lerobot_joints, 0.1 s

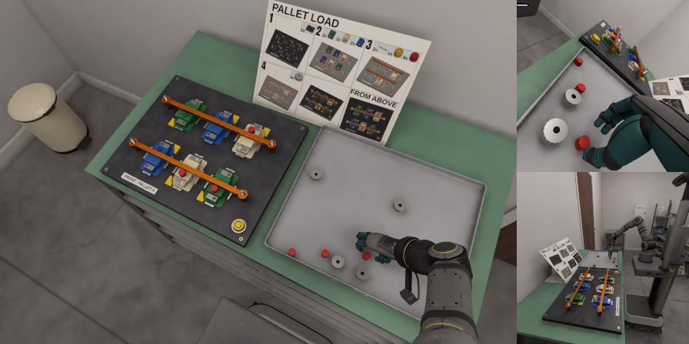R joints 63 34 41 108 18 54 -112, 422 -77 47, 0 0 -100, 27 96 0, 30, tips 12 18 105, 20 60 106, 5 60 105. Torso joints 541. Base. Camera 162 25 869, 36 26 -90, 47 -88 -7
{"j1.pos": 62.9, "j2.pos": 33.8, "j3.pos": 41.5, "j4.pos": 108.1, "j5.pos": 18.4, "j6.pos": 53.8, "j7.pos": -111.8, "grip.pos": 37, "thumb_x.pos": 12.5, "thumb_y.pos": 18.1, "thumb_z.pos": 104.5, "index_x.pos": 20.4, "index_y.pos": 60.3, "index_z.pos": 105.6, "middle_x.pos": 5.0, "middle_y.pos": 60.2, "middle_z.pos": 105.1, "t1.pos": 541.3, "forward.pos": 0.0, "left.pos": 0.0, "turn_left.pos": 0.0}

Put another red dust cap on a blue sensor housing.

{"j1.pos": 62.1, "j2.pos": 36.7, "j3.pos": 40.3, "j4.pos": 108.3, "j5.pos": 17.4, "j6.pos": 51.3, "j7.pos": -112.8, "grip.pos": 35, "thumb_x.pos": 12.5, "thumb_y.pos": 20.0, "thumb_z.pos": 104.5, "index_x.pos": 20.4, "index_y.pos": 58.3, "index_z.pos": 105.6, "middle_x.pos": 5.0, "middle_y.pos": 59.2, "middle_z.pos": 105.1, "t1.pos": 541.3, "forward.pos": 0.0, "left.pos": -0.2, "turn_left.pos": 0.0}
